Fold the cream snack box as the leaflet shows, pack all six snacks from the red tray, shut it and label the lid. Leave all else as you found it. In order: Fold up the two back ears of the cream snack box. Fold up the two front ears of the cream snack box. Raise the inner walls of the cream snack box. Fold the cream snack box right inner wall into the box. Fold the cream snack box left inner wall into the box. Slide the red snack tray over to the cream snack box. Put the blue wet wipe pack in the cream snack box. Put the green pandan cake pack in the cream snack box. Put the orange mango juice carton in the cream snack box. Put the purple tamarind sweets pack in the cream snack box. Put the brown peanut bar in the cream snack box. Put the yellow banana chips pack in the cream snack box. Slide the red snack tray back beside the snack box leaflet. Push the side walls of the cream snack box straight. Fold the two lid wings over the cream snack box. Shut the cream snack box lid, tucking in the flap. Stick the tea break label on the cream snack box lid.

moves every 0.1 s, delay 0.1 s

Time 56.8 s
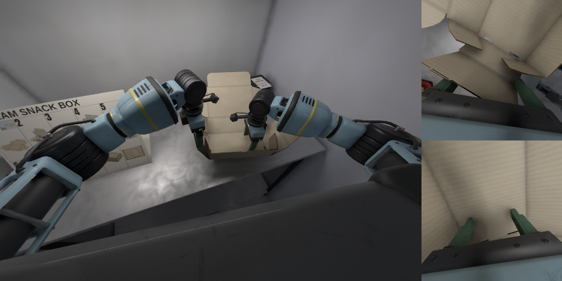C553 R545630344500600500493500600080e606572296 L487609341498600505532505405109e429562290 E489553

R500514500 L500500500500499500500
R500509500 L500500500500491500500
L501497500500485500500
L501481500500489500500
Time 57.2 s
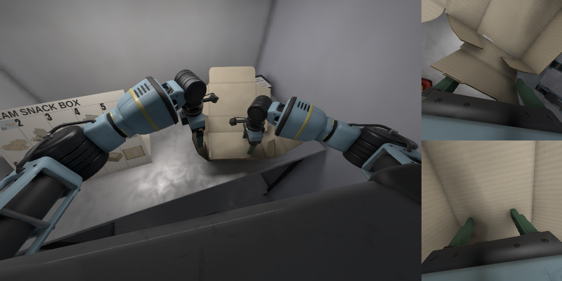C553 R545634344500600500493500600080e606573296 L487609341498600505540505408109e429563290 E489553

L500462500500496500500
L500452501500499500500e499473506
R500504500500499500500 L500455501e499466506
R495504502500497500500 L500473503499502500500e499475503
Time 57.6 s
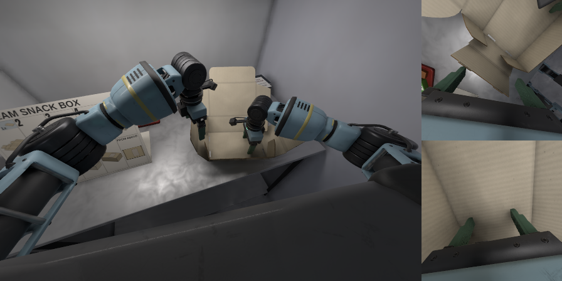C553 R545634344500600500493500600080e606573296 L487593340498600505546505411109e429552292 E489553

R490504503500494500500 L498493505499505499500
R486504505500492500500 L498506506498506499500
R485504505500492500500 L497505506498506499500
R484504505500492500500 L498505506498506499500
